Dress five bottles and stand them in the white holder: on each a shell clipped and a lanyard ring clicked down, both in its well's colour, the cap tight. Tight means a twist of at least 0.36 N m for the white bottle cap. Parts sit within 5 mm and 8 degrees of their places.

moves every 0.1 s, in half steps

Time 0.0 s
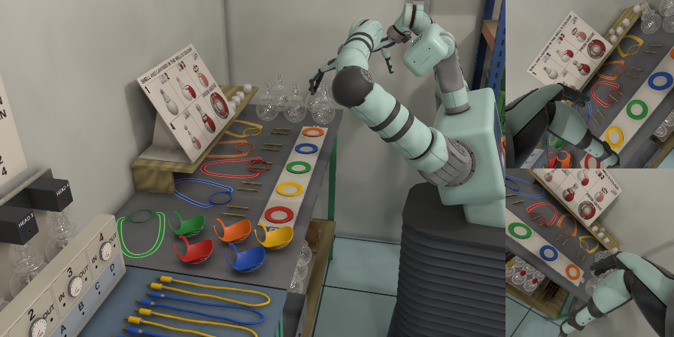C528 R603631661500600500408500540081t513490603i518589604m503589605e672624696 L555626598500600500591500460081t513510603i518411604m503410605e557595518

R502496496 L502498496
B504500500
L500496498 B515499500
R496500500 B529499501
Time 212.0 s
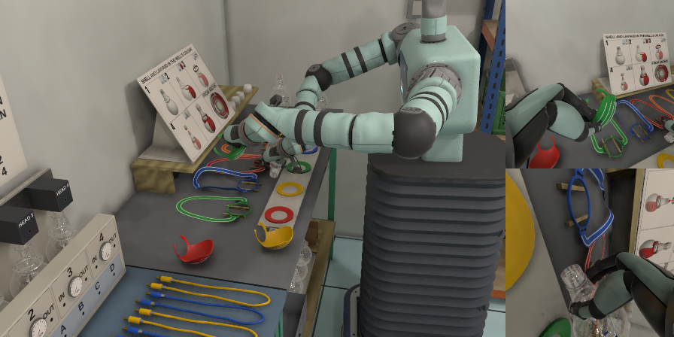C528 R514695617515578561403500524036t513512605i521558606m505563606e554632650 L492632528519571568596500473000t511468603i519461605m505459605e573598460

Rt501522496i499493498m500489497 Lt505478490
R504494500t502529492i498489496m500486495
R502468500m499488496
R502438502t502527492i498487496m499486495
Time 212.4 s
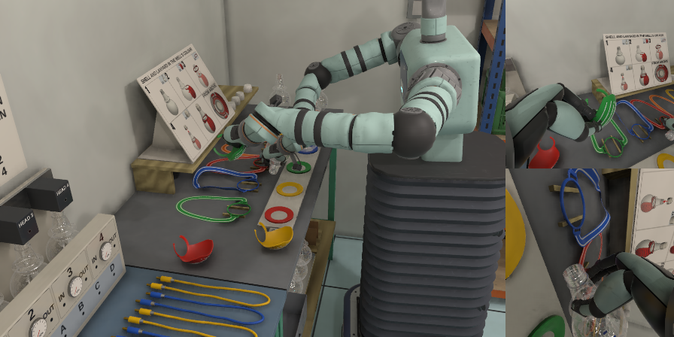C528 R514691617515578561403500524031t513516604i520558605m506561605e554630651 L492632528519571568596500473000t512468603i519461605m505459605e573598460

R502424502i498486496
R504422500498500500500
R509424491488500505500 L504496502
R513428479473502512500
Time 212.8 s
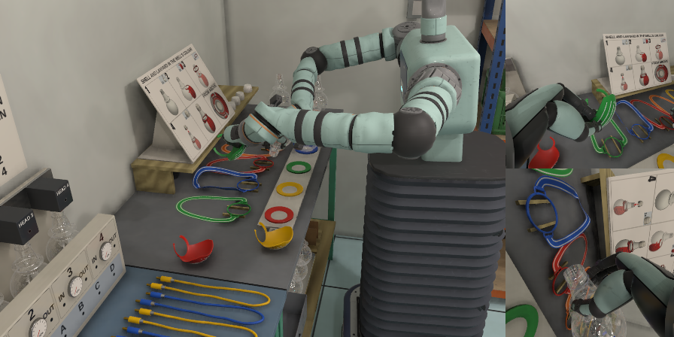C528 R515675615512583555403498524031t513516605i520558605m505561605e551619655 L492632528519571568596500473000t512468603i519461605m505459605e573598460

R520440465467502516500
R527454452465502518500
R529462446461500518500e501498508
R532466444457498517500e505512512
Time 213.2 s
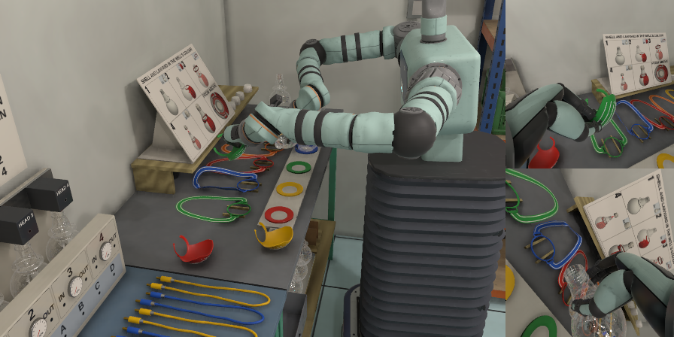C528 R520665603500596528403492525031t513516605i520558605m505561605e550613659 L492632528519571568596500473000t512468603i519461605m505459605e573598460

R531468448451496519500e509522523
R529466454445494519500e514534535
R522466463441494518500
R516466473437494516500 Lt505478490i497511494m499512492
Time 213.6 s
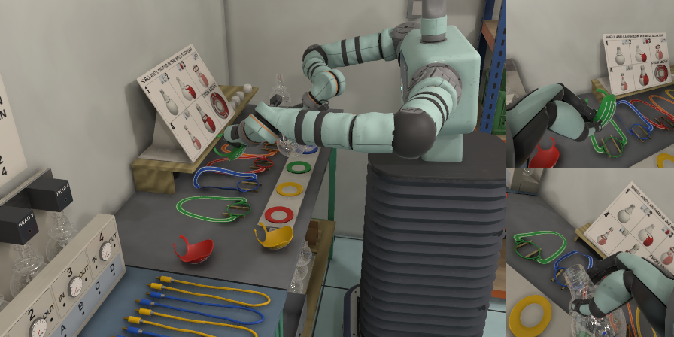C528 R525658592486598485404490525030t513516605i520558605m505561605e553620666 L492632528519571568596500473000t512468603i519461605m505459605e573598460

R509472483437494514500
R505478488437494514500
R502486492435496514500
R500494496435496512500e560560558
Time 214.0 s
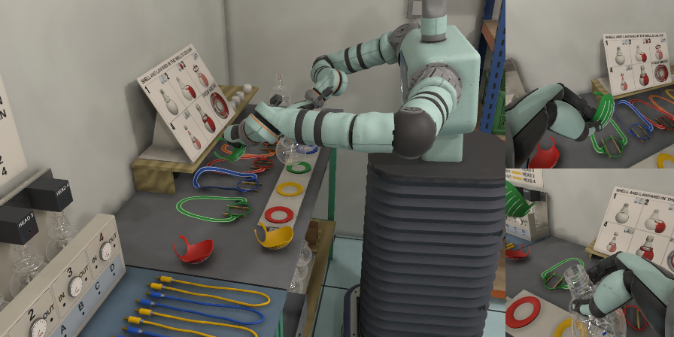C528 R525654587478577441404493526030t513516605i520558605m505561605e563632679 L492632528519571568596500473000t512468603i519460605m505459604e573598460

R500506498435498510500
R498516500435498510500e578574539
R500530502445500509500e577572525
R502540504457500507500e576574507
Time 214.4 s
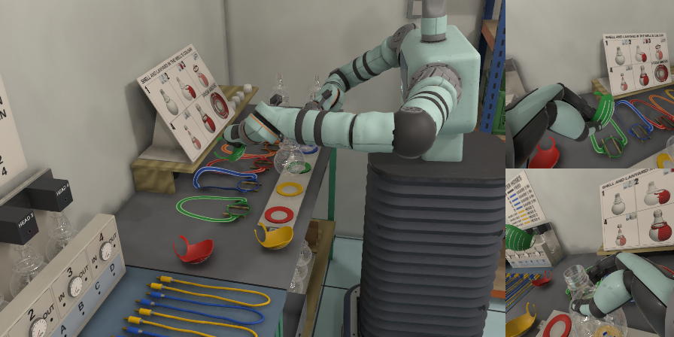C528 R524657586475544414404499527030t513516605i520557605m505560605e578647687 L492632528519571568596500473000t512468603i519460605m505459604e573598460

R504546504476500504500e564566494
R504544502e541544491
R502526502
hold
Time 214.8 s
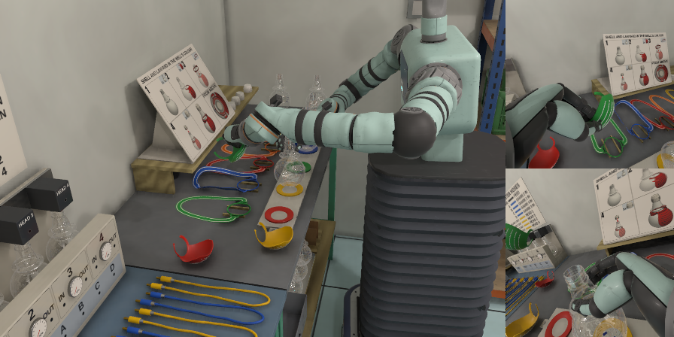C528 R524664586475537411404500527030t513516605i520557605m505560605e588657686 L492632528519571568596500473000t512468603i519460605m505459604e573598460

R502500502
hold
hold
R502508502502500498500
R502518500506500498500
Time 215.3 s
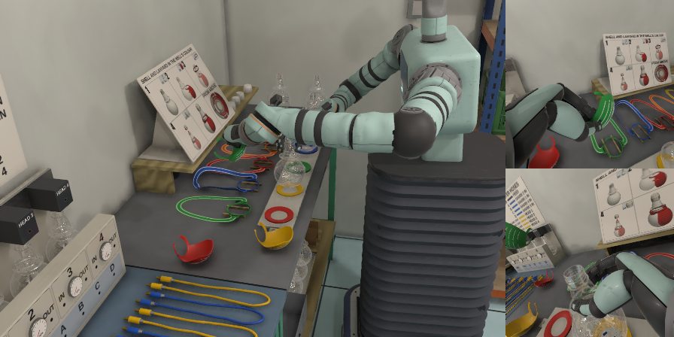C528 R524666586475538411404500527030t513516605i520557605m505560605e588657686 L492632528519571568596500473000t512468603i519460605m505459604e573598460

R504520500506500498500
R504516502504500498500
R502512502
R502508502
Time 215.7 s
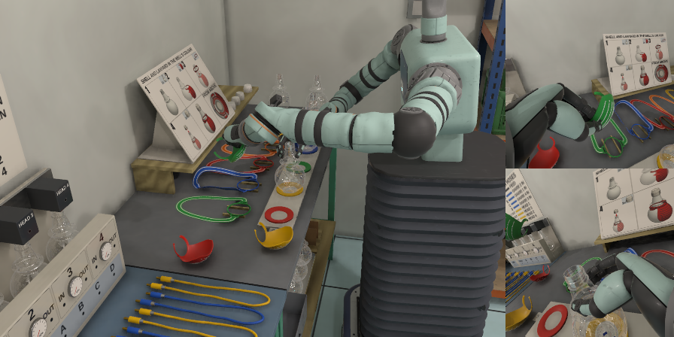C528 R525670586475541412404500527030t513516605i520557605m505560605e589658685 L492632528519571568596500473000t512468603i519460605m505459604e573598460

Ri499487497
Lt503479491m499511493
R502502500
hold
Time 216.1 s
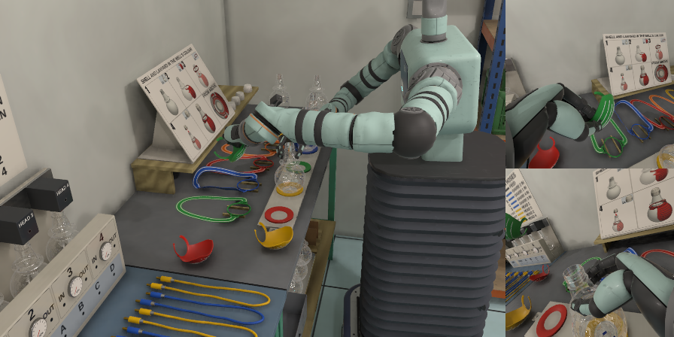C528 R524670586475541412404500527030t513516605i520558606m506561605e589658685 L492632528519571568596500473000t512468603i519460605m505459604e573598460

Rt501522494i499490497m499489496
R504500502t500508499i499496499m500496499
Rt500499500i500501500m500501500
Rm500501500
Rt500498500i500502500m500501500
Rt499498500i500502500m500502500
Rt499496500i500506500m500505500
